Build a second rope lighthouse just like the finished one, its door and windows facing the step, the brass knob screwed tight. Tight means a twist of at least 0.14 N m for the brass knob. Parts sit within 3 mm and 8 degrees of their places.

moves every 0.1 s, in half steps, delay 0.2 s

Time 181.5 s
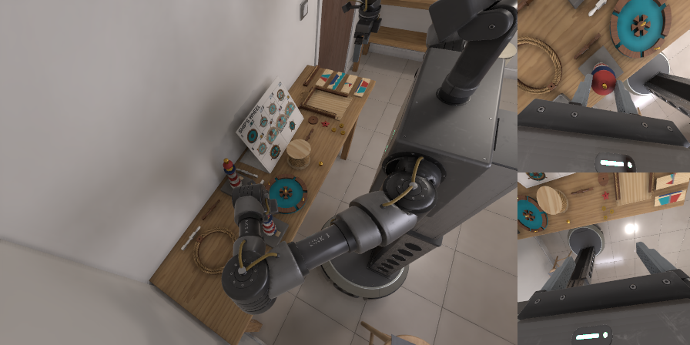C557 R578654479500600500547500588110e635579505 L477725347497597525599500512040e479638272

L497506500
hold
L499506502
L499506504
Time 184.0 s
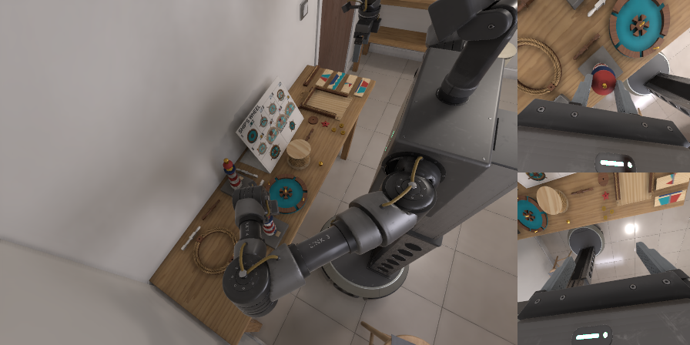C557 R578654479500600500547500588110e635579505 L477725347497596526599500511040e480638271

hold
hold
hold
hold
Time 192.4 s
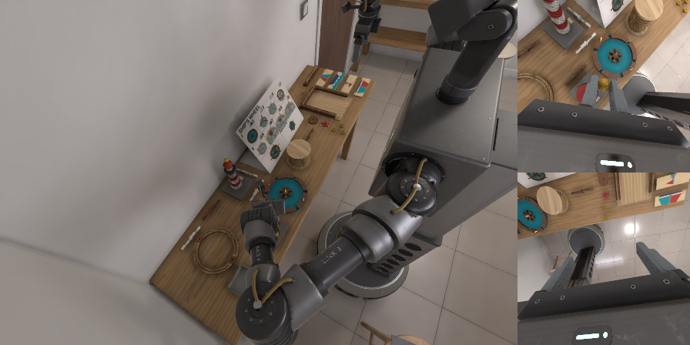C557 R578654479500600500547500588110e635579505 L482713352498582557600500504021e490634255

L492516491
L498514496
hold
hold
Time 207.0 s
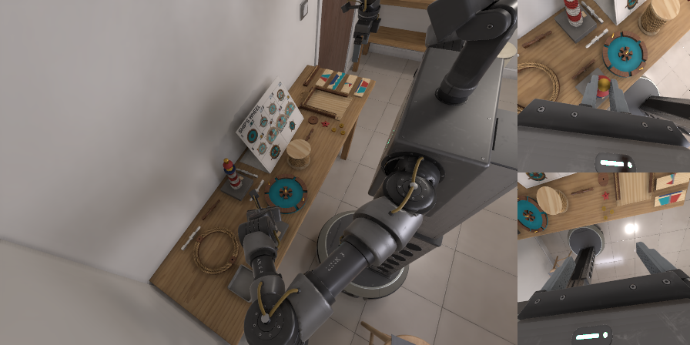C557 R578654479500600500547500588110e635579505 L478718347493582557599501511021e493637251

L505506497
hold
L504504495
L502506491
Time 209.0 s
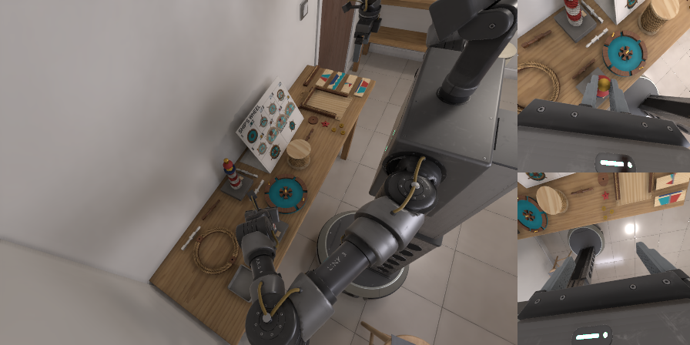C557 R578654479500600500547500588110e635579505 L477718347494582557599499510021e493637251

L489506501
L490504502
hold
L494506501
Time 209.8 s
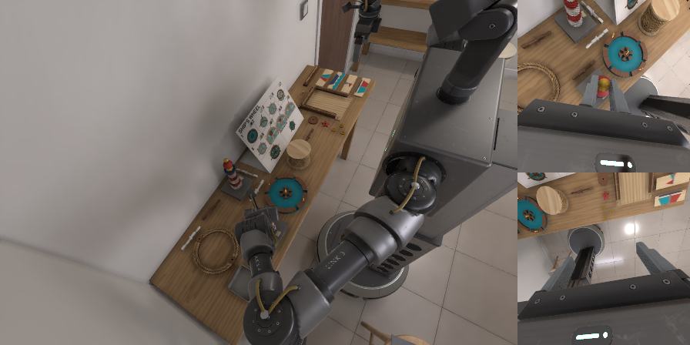C557 R578654479500600500547500588110e635579505 L476718348495582557599499510021e492637253

L499504504
L501504506
L500504503
hold
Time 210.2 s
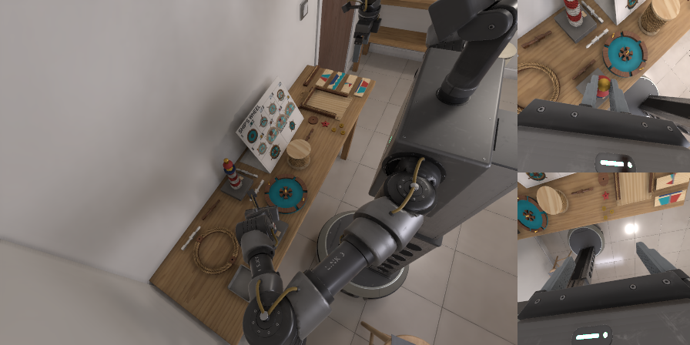C557 R578654479500600500547500588110e635579505 L476718348494582557599500511021e492637252

L499504502
hold
L499504502
L499504502
L499504502
L500504500
L501504498
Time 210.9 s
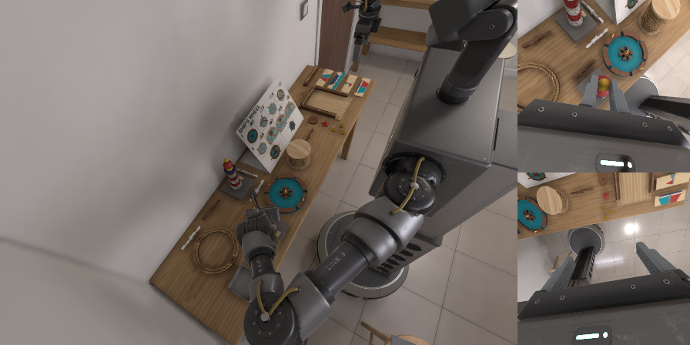C557 R578654479500600500547500588110e635579505 L477718348494582557599500511021e492637252

L504504495
hold
hold
L504506495
L503506493
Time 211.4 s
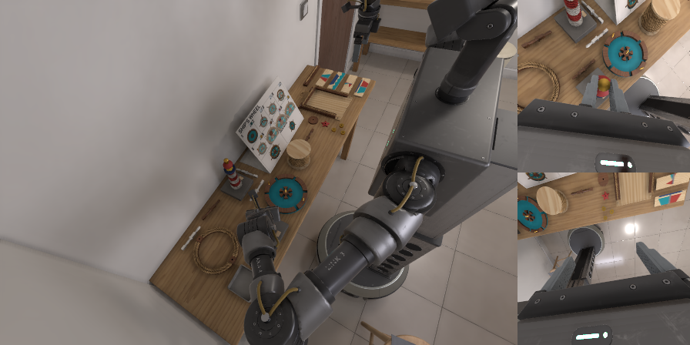C557 R578654479500600500547500588110e635579505 L477718348494582557599500511021e493637251

hold
L502506494
L499506494
hold
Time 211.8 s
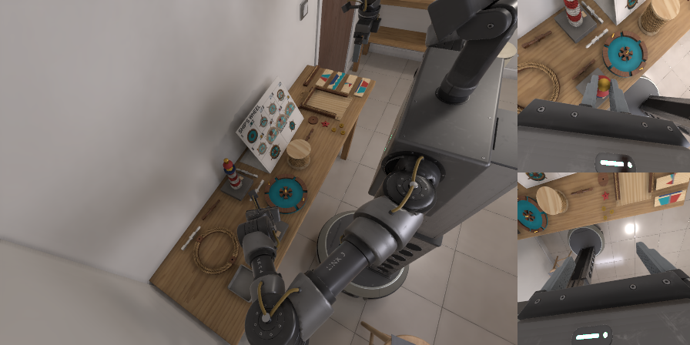C557 R578654479500600500547500588110e635579505 L477718348493582557599500511021e493637251

L502506494498502499500
L502506494498504499500
L502506494498502499500
L499506494498494499500
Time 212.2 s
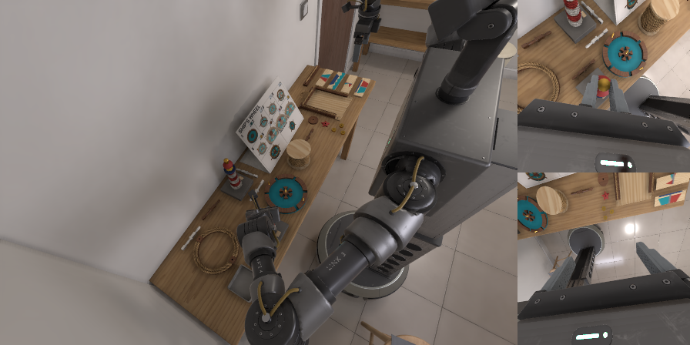C557 R578654479500600500547500588110e635579505 L477718348494582557599500511021e493637251

L498506493498492499500
L501506493
L501506496498504499500
L498506496498508499500
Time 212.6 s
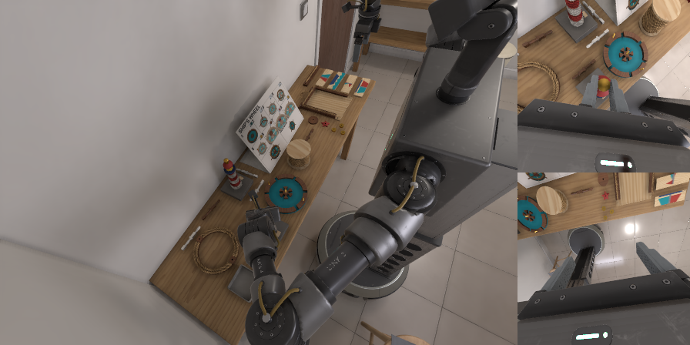C557 R578654479500600500547500588110e635579505 L477718348493582557599500513021e493637251

L499506494
hold
hold
L498508496497496500500
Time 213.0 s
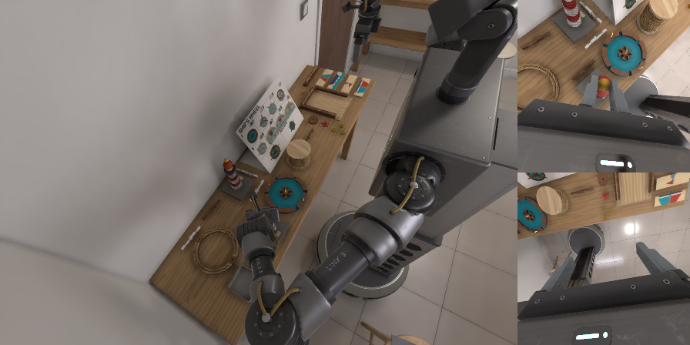C557 R578654479500600500547500588110e635579505 L477718348495582558600500509021e493637251

hold
L498508493
L499506494
hold
L501506496
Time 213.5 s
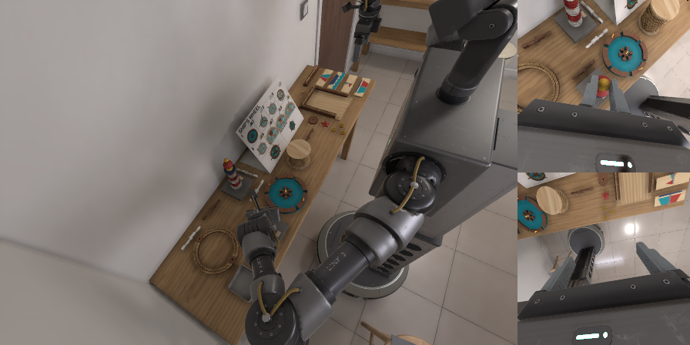C557 R578654479500600500547500588110e635579505 L477718348494582557599500511021e493637251

L500506497
L499506494
hold
L500506497
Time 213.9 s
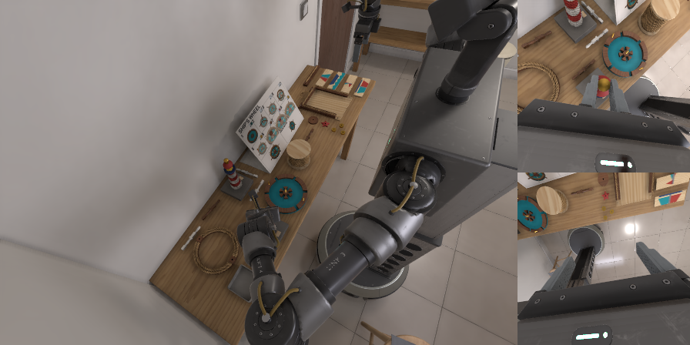C557 R578654479500600500547500588110e635579505 L477718348494582557599500511021e493637251

hold
L501506496
L502506494
L501506493498500499500
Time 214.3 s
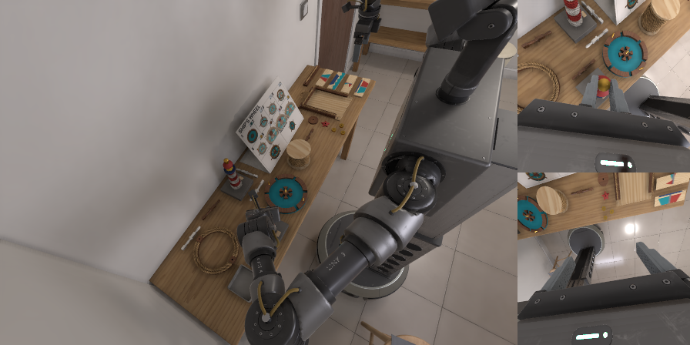C557 R578654479500600500547500588110e635579505 L477718348494582557599500511021e493637251

L498506493
hold
hold
hold
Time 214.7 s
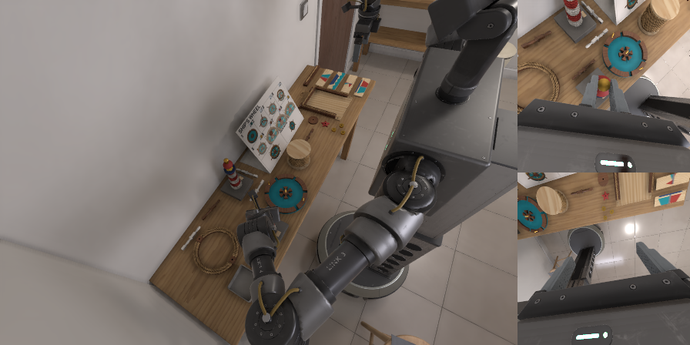C557 R578654480500600500547500588110e635579505 L477718348494582557599500511021e493637251

L497506495
L495506496
L496506499
L497506500
hold
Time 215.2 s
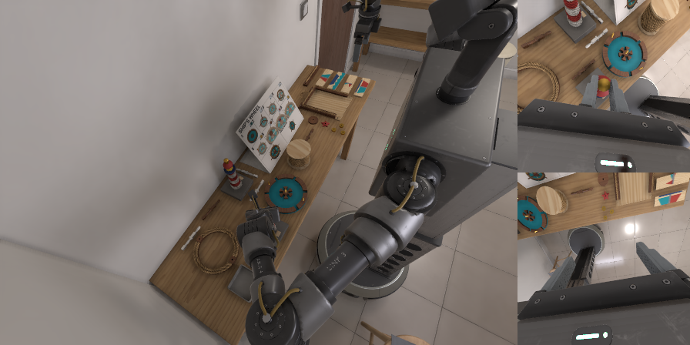C557 R578654479500600500547500588110e635579505 L477718348494582557599500510021e493637251

hold
L500506500
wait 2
L503506500
hold
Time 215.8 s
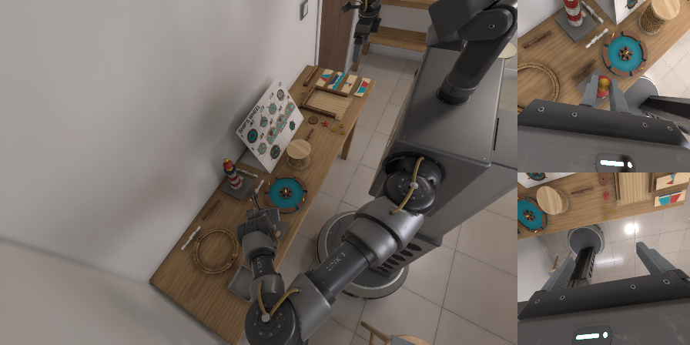C557 R578654479500600500547500588110e635579505 L477718348494582557599500511021e493637252

L504504498
L504504495
hold
L504506495
L503506493
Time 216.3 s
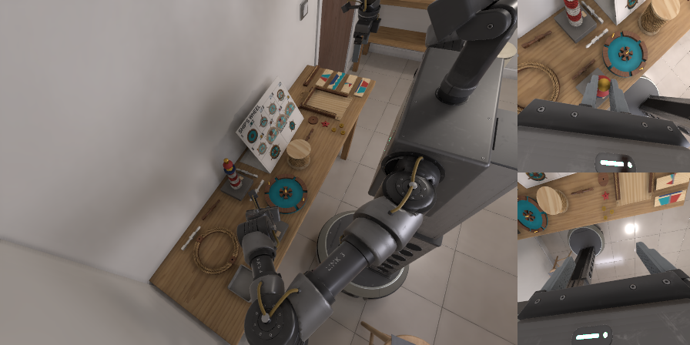C557 R578654479500600500547500588110e635579505 L477718348494582557599500511021e493637251

L502506491
L500506490
L499506492
L496506492
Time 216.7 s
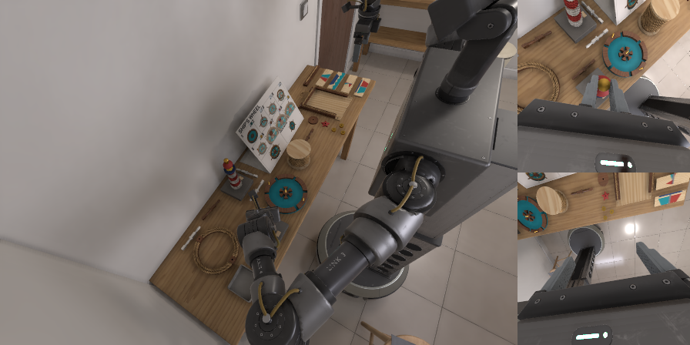C557 R578654479500600500547500588110e635579505 L477718348493582557599500511021e493637251

hold
L496506492
L497506495
L494506498
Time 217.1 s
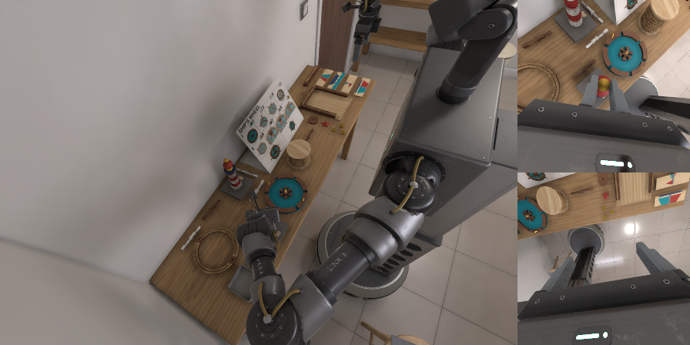C557 R578654479500600500547500588110e635579505 L477718347494582558599500511021e493637251

L494506501
hold
L493506499
L490506502
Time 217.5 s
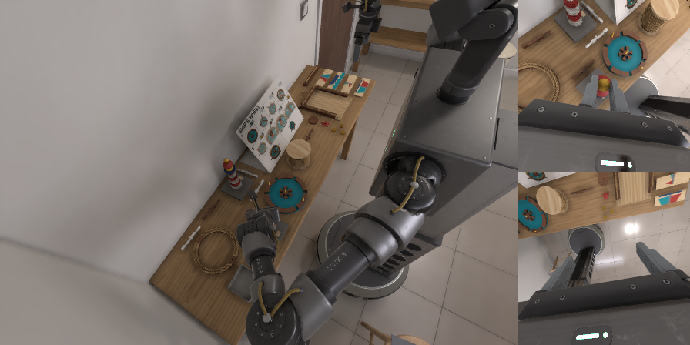C557 R578654479500600500547500588110e635579505 L477718348494582557599500510021e493637251

L492506504
hold
L496504502
L497504503
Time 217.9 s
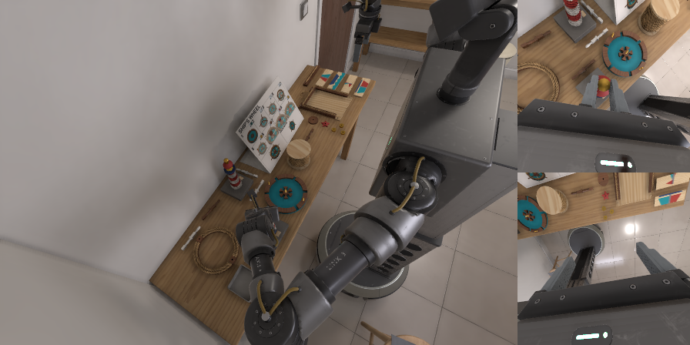C557 R578654479500600500547500588110e635579505 L477718348494582557599499510021e492637252

L499504504
L501504506
L502504507
L503504505
L503504505
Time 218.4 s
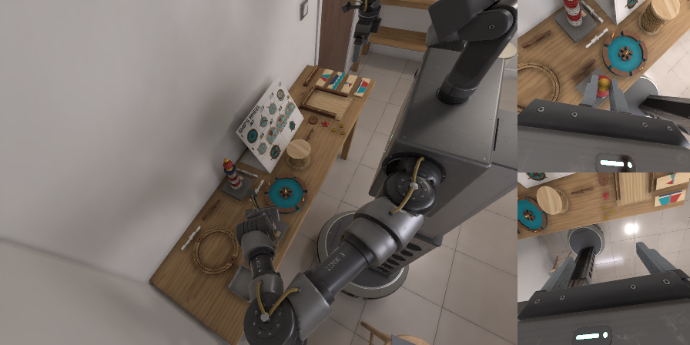C557 R578654479500600500547500588110e635579505 L477718348494582557599500511021e492637252

L503504505
L505504504
L504504501
L504504498
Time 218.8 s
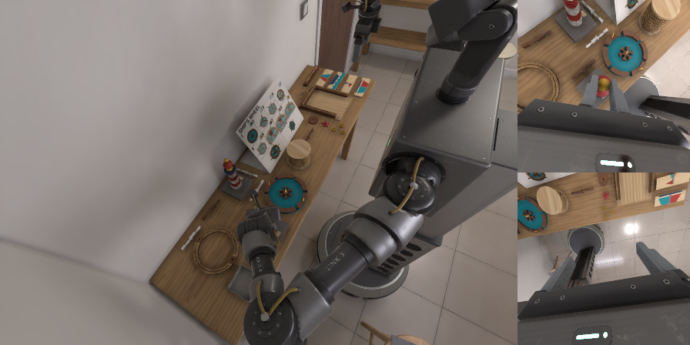C557 R578654479500600500547500588110e635579505 L477718348493582557599501511021e492637252

L507504498
L508504496
hold
L509504495
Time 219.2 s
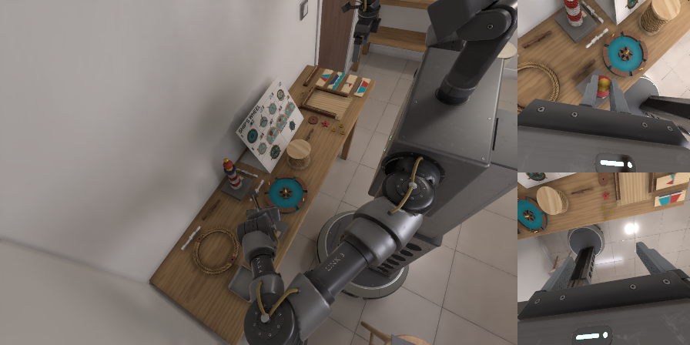C557 R578654479500600500547500588110e635579505 L477718348493582557599500511021e493637251

hold
L507504495
L502506494
L501506493
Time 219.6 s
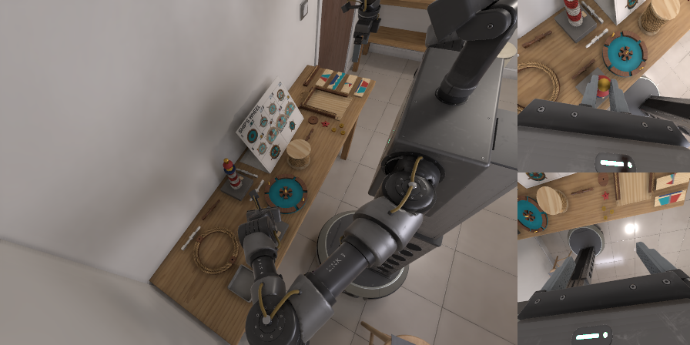C557 R578654479500600500547500588110e635579505 L478718347493582557599501511021e494638251

L499506492
L498506490
L496506489
hold
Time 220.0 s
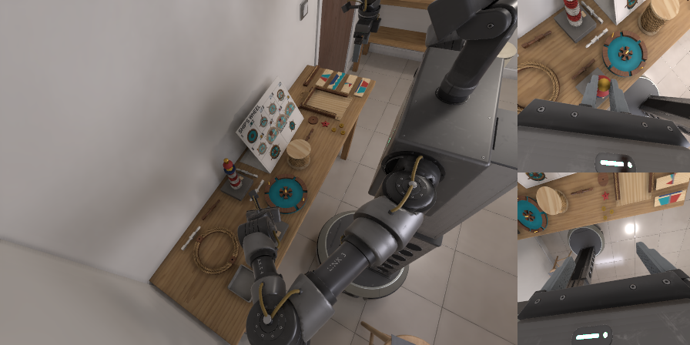C557 R578654480500600500547500588110e635579505 L477718347493582557599500511021e494638251

L498506490
L496506492
hold
L497506495
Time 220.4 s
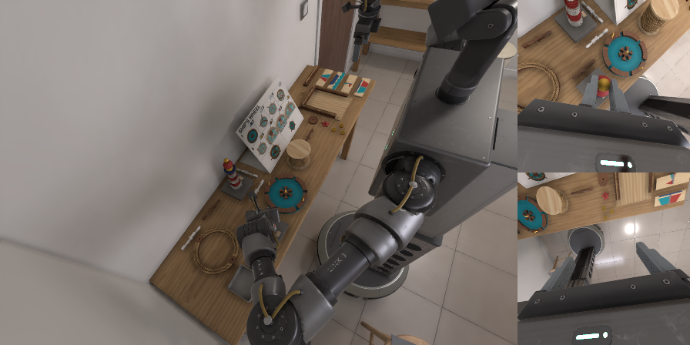C557 R578654479500600500547500588110e635579505 L477718347494581558599500511021e494638250

L495506496
L494506498
L493506499
L490506502
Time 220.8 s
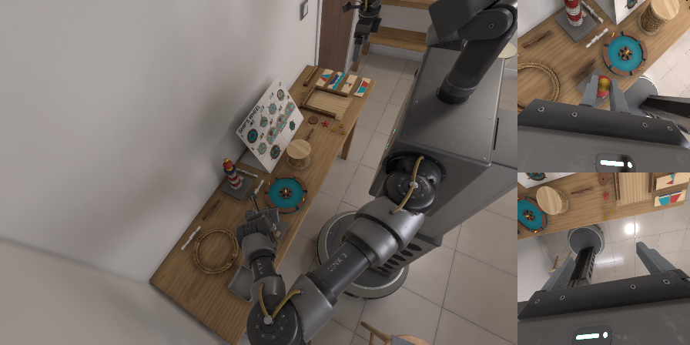C557 R578654479500600500547500588110e635579505 L477718347494582557599500510021e494638251

L490506502
L490506502
L490506502
hold
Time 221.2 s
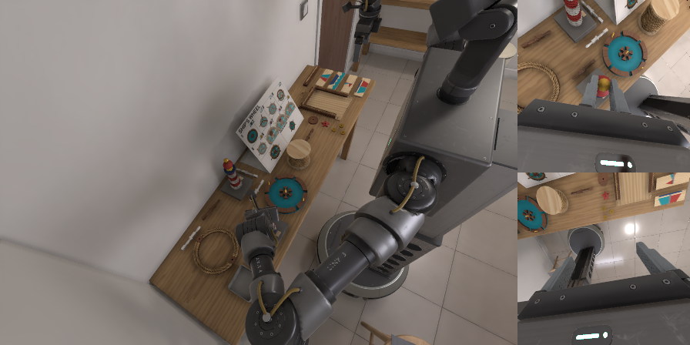C557 R578654479500600500547500588110e635579505 L476718348495582557599499510021e493637252

L493504499
L496506499
L497506500
L497504503
L497504503
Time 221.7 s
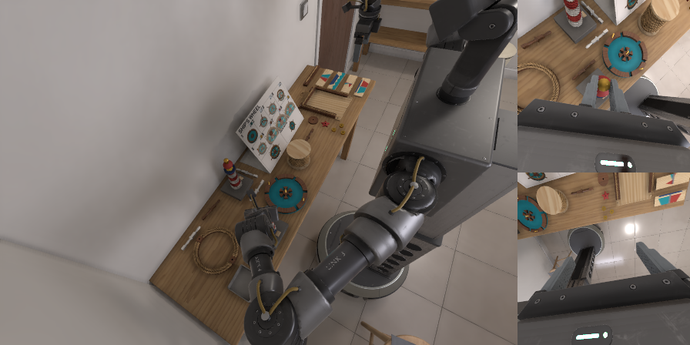C557 R578654479500600500547500588110e635579505 L476718348495582557599499510021e492637252

L501504506
L503506505
L504504508
L502504507
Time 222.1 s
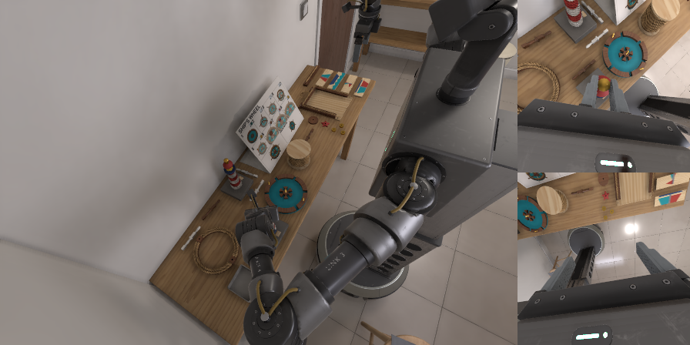C557 R578654479500600500547500588110e635579505 L476718348494582557599500511021e492638252

L503504505
L503504505
L503504505
L503506505
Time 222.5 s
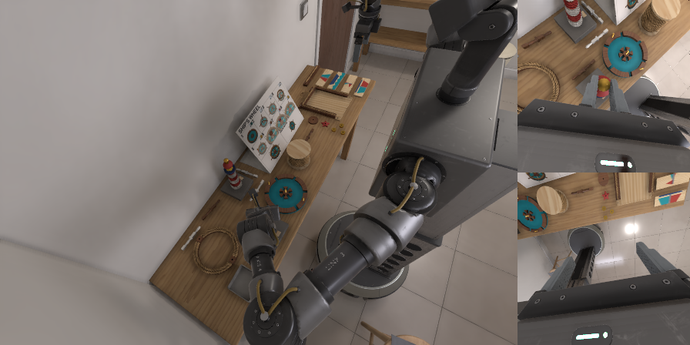C557 R578654479500600500547500588110e635579505 L477718348493582557599500511021e492638252

L503504503
L504504501
L504504501
L506504499
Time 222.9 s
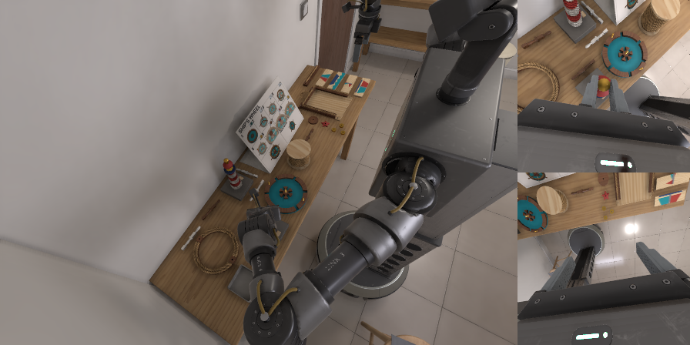C557 R578654479500600500547500588110e635579505 L478718349493582557599501511021e492638252

L505506497
L507504495
L510504498
L507504501498500499500
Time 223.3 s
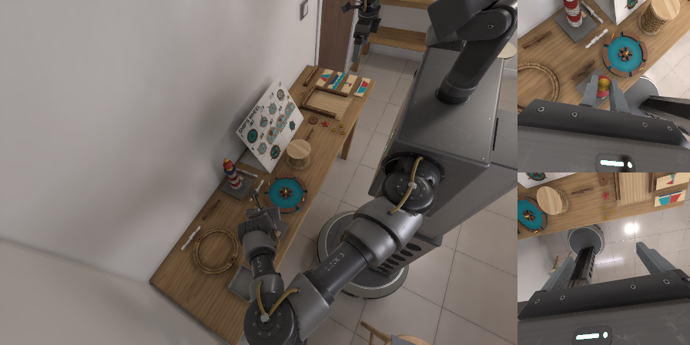C557 R578654479500600500547500588110e635579505 L477718348493582557599500511021e493638252

L504506501
L502506501500498497500
hold
L504504501498498499500
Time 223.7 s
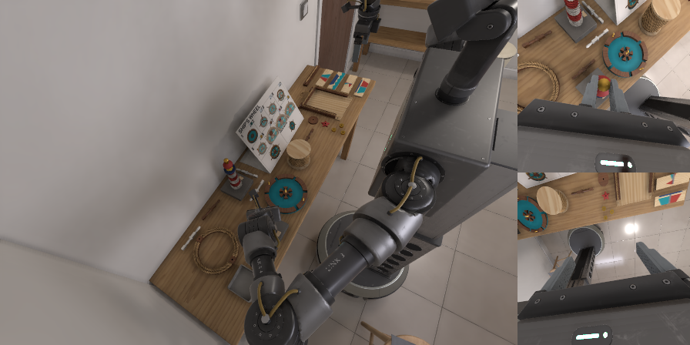C557 R578654479500600500547500588110e635579505 L477718348493582557599501512021e493638251

L503504500
L503506500498498499500
hold
hold
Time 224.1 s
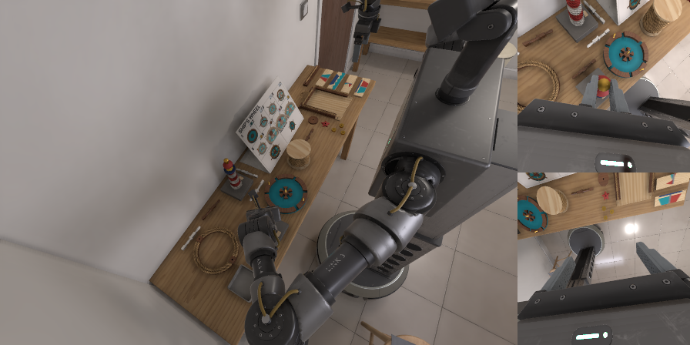C557 R578654479500600500547500588110e635579505 L477718348492582557599500513021e493638251

L504504498
L505504497
L507506495
L508506494
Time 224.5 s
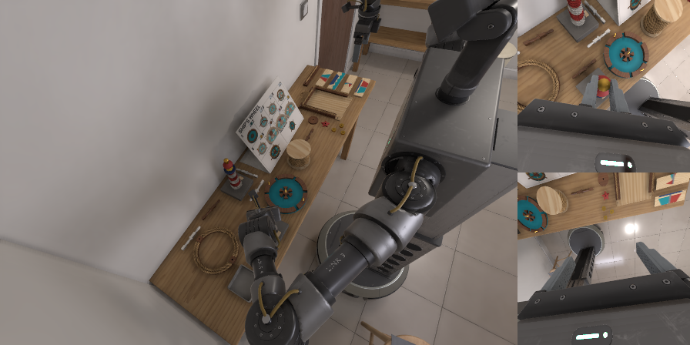C557 R578654479500600500547500588110e635579505 L477718348492582557599500514021e493638251

L508506491
L506506489
L503506490
L502506488
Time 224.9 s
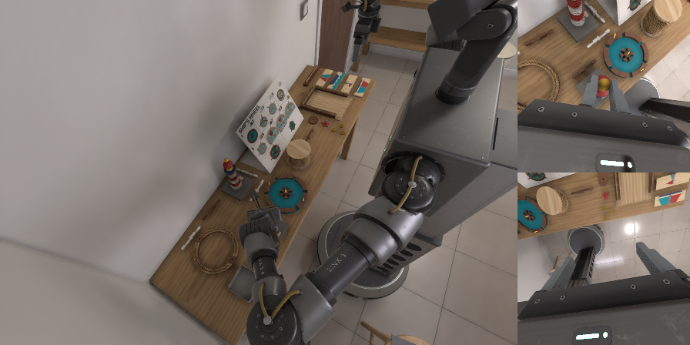C557 R578654479500600500547500588110e635579505 L478718347491582557599501514021e494638250

L497506487
L496508486
L496508489
L498506490
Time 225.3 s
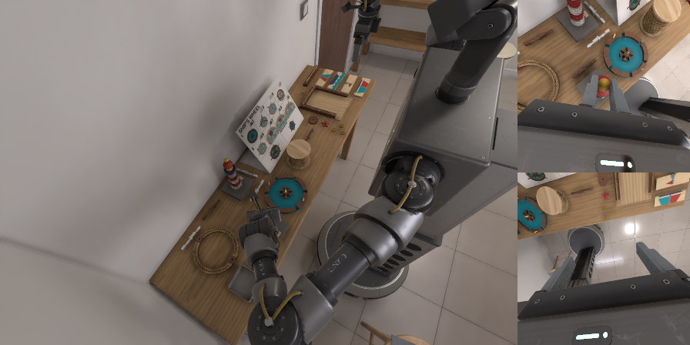C557 R578654480500600500547500588110e635579505 L477718347492582557599500514021e494638250

hold
L498506493
L497506495
hold
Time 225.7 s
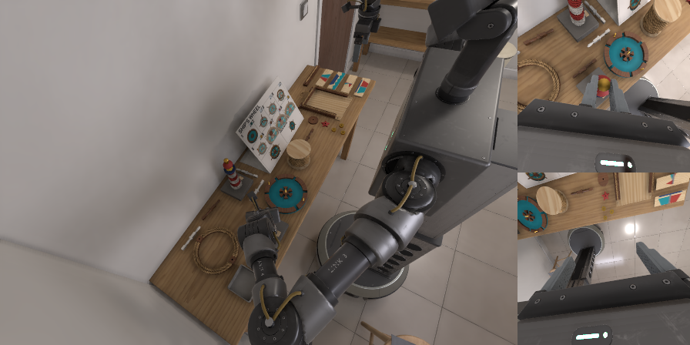C557 R578654480500600500547500588110e635579505 L477718347492582557599500514021e494638250

L497506495
L496506499
L493506499
L490506500
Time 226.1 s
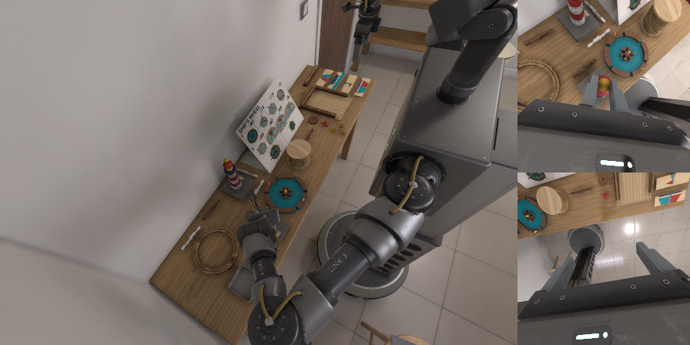C557 R578654479500600500547500588110e635579505 L477718347492582557599500514021e494638250

L490506500
L490506502
L489506504
L487506503
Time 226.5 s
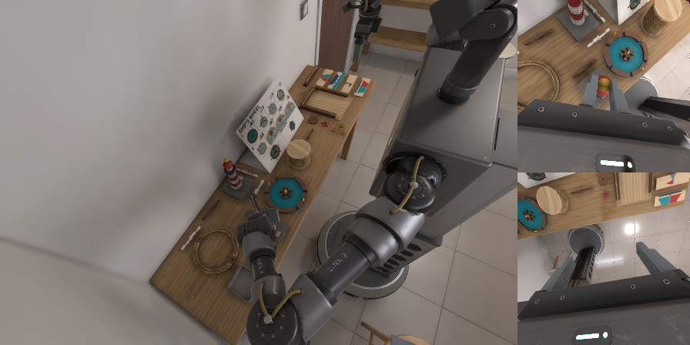C557 R578654479500600500547500588110e635579505 L476718347493582557599499514021e493638251

L490506500
L494506498
hold
L494504498
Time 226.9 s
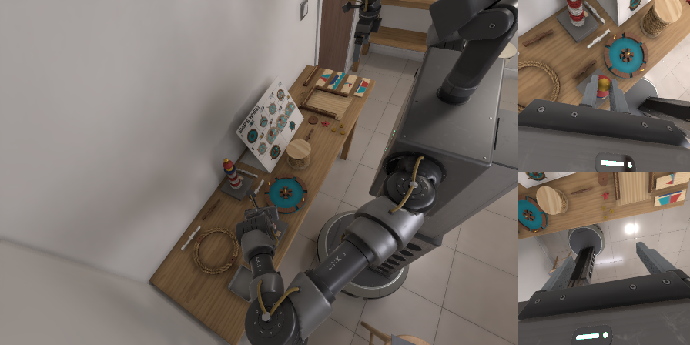C557 R578654479500600500547500588110e635579505 L476718348493582557599499514021e492638252

L496504499
L497506500
hold
L499504502
L500504503
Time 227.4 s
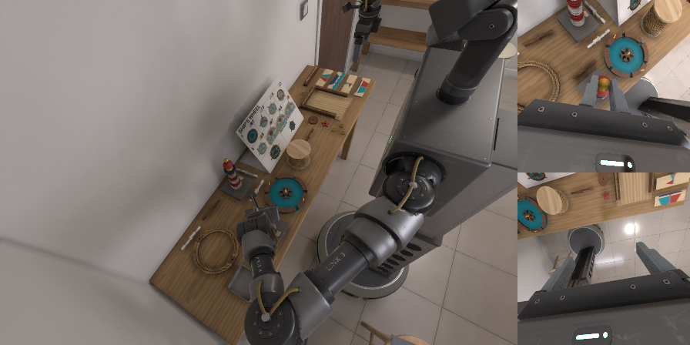C557 R578654479500600500547500588110e635579505 L476718348493582557599500514021e492638252

L502504504
L499506502
L497504500
hold
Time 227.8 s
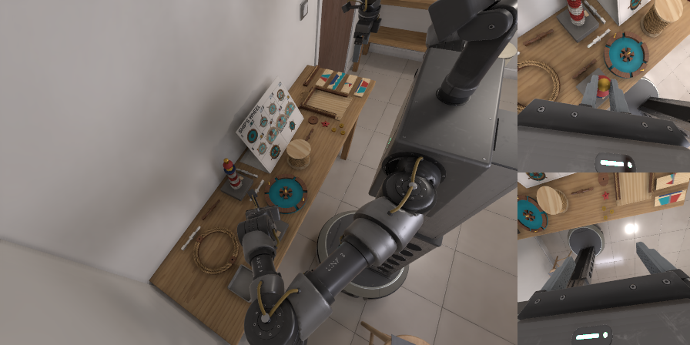C557 R578654479500600500547500588110e635579505 L477718348492582556599500514021e492638252

hold
L497506500
L498506499
L500506500
L500504503
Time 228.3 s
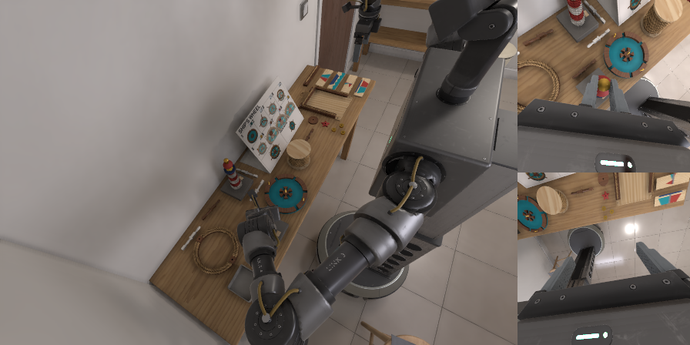C557 R578654479500600500547500588110e635579505 L477718348492582557599500514021e493638252

L500504503
L499504502
hold
hold
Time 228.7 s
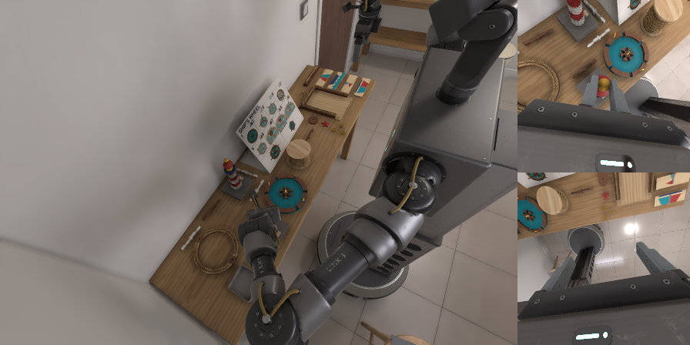C557 R578654479500600500547500588110e635579505 L477718348492582556599500514021e493638252

hold
L496506502
L496506502500502500500
L497504500500504500500
L497504500500500500500
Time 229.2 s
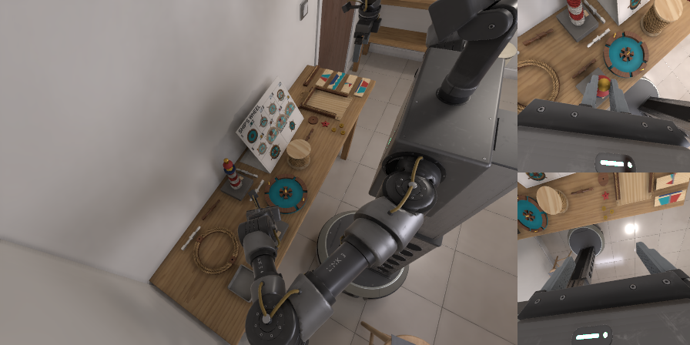C557 R578654479500600500547500588110e635579505 L477718348492582557599500514021e493638251

hold
hold
hold
L496506502500498500500
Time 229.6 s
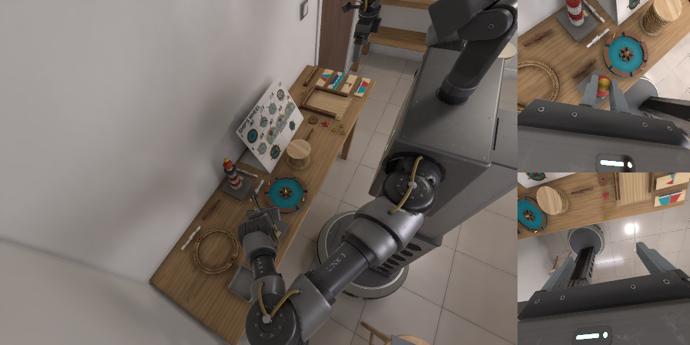C557 R578654479500600500547500588110e635579505 L477718348492582557599500513021e493638251

hold
L496506499
L496504502
hold
L499506502
hold
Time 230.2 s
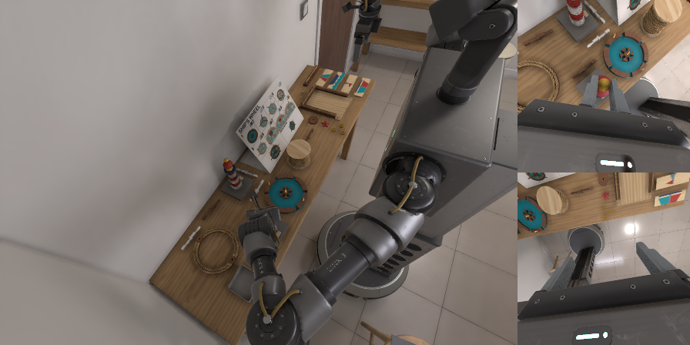C557 R578654479500600500547500588110e635579505 L477718348492582557599500514021e493638251

L498504499
L497504497
L496504499
hold
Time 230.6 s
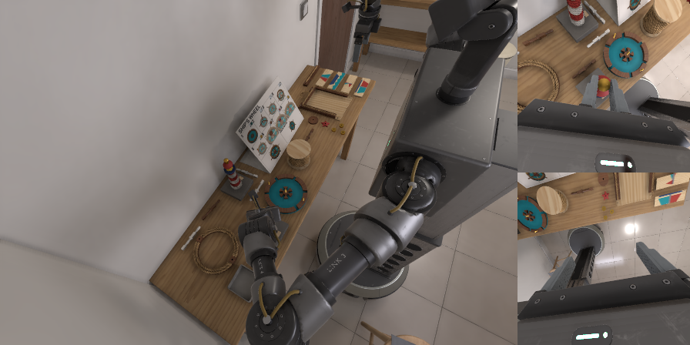C557 R578654479500600500547500588110e635579505 L477718348492582557599500514021e493638251

L496506499
L494506498
L493506499
L493506502
hold
